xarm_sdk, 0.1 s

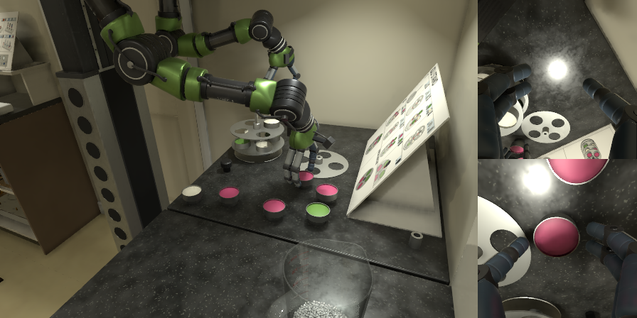R 582 -44 899, 0 0 -100, -27 -96 0, 66, tips 0 -42 145, 12 41 147, -12 41 147. L 409 301 1013, 0 0 -100, 71 70 0, 59, tips 0 39 145, 12 -37 146, -12 -38 146. Base. Camera 771 -762 1353, -41 78 -48, 90 43 -7
right.set_servo_cartesian([582.1, -43.5, 899.2, -179.9, 0.1, -15.4])
right.set_gripper_position(448)
right.move_thumb(0.0, -42.5, 145.4)
right.move_index(11.5, 41.0, 146.6)
right.move_middle(-11.5, 41.0, 146.8)
left.set_servo_cartesian([409.3, 300.8, 1012.7, -179.8, 0.0, 134.5])
left.set_gripper_position(400)
left.move_thumb(0.0, 38.8, 144.9)
left.move_index(11.5, -37.5, 146.2)
left.move_middle(-11.5, -37.9, 146.4)
base.move(0.0, 0.0, 0.0)

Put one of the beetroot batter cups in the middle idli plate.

right.set_servo_cartesian([581.7, -43.0, 897.2, -179.8, 0.1, -15.4])
right.set_gripper_position(441)
right.move_thumb(0.0, -40.6, 145.4)
right.move_index(11.5, 39.2, 146.6)
right.move_middle(-11.5, 39.2, 146.8)
left.set_servo_cartesian([409.7, 300.6, 1012.6, -179.9, 0.1, 134.4])
left.set_gripper_position(403)
left.move_thumb(0.0, 39.1, 144.9)
left.move_index(11.5, -37.9, 146.2)
left.move_middle(-11.5, -38.2, 146.4)
base.move(0.1, 0.1, 0.0)
